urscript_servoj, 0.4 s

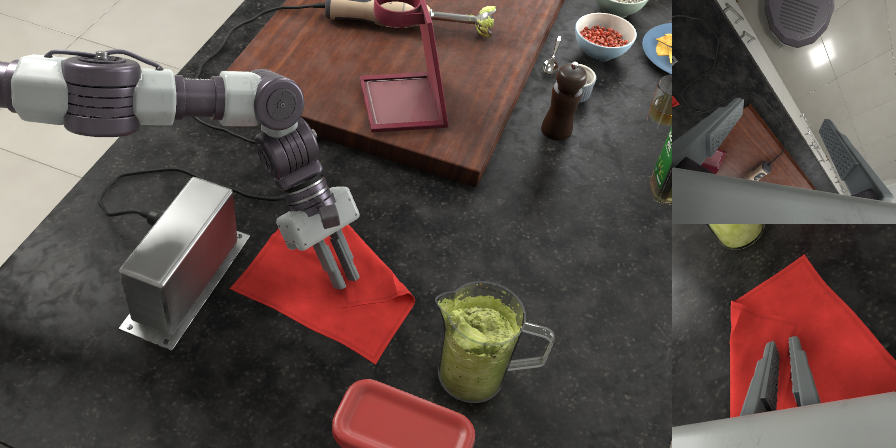R joints 97 37 -124 42 -66 -14 -9, 652 -597 6, 20 -61 -77, -95 -31 0, 15. L joints 159 -4 -134 87 -40 70 -173, 446 -14 317, 0 0 -100, 0 100 0, 104. Torso joints 689. Camera 325 -1323 1025, 26 62 -74, 93 -36 2
servoj([1.6860, 0.6391, -2.1580, 0.7394, -1.1531, -0.2510, -0.1602]) # right
rq_move(218) # right
servoj([2.7716, -0.0756, -2.3325, 1.5261, -0.6899, 1.2260, -3.0127]) # left
rq_move(0) # left
set_torso([0.689])

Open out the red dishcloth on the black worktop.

servoj([1.6555, 0.5894, -2.1649, 0.6275, -1.1347, -0.2045, -0.2025]) # right
rq_move(240) # right
servoj([2.7713, -0.0764, -2.3328, 1.5249, -0.6898, 1.2268, -3.0128]) # left
